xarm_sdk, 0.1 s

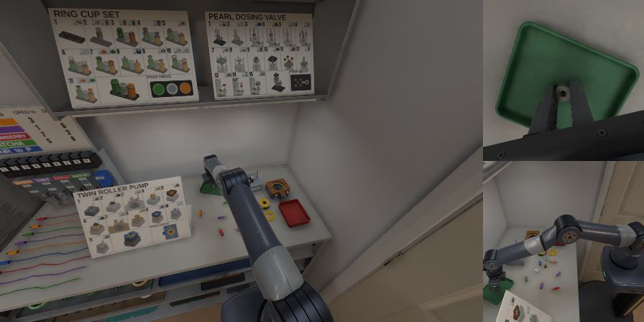R 752 169 21, 18 5 -98, 30 -96 0, 18. Base. Camera 27 137 774, 77 -16 -62, -20 -98 0
arm.set_servo_cartesian([751.7, 168.5, 20.6, 179.8, -10.8, 17.3])
arm.set_gripper_position(138)
base.move(0.0, 0.0, 0.0)

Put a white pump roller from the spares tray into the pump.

arm.set_servo_cartesian([751.5, 168.5, 29.9, 179.9, -11.1, 17.2])
arm.set_gripper_position(94)
base.move(0.0, -0.1, 0.0)
